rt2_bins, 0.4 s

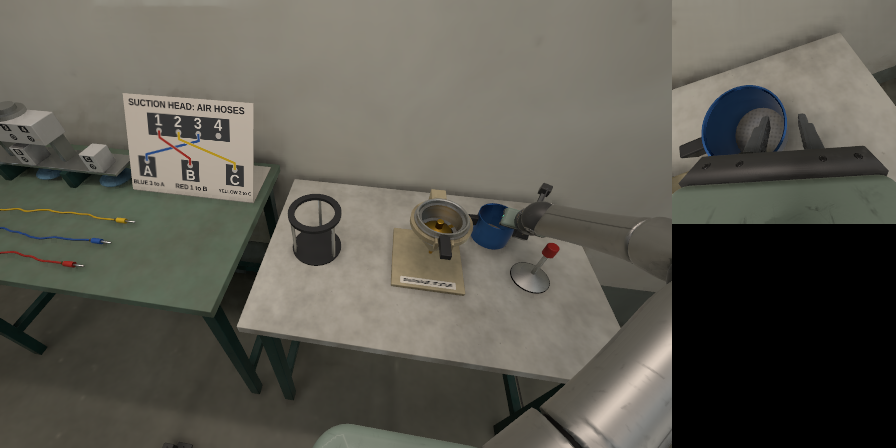R 727 -259 820, 64 -19 -75, -29 -96 0, 40. Base. Camera 12 162 1507, 68 11 -73, 16 -99 0

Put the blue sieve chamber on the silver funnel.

0 137 126 117 128 128 128 162 128 128 128
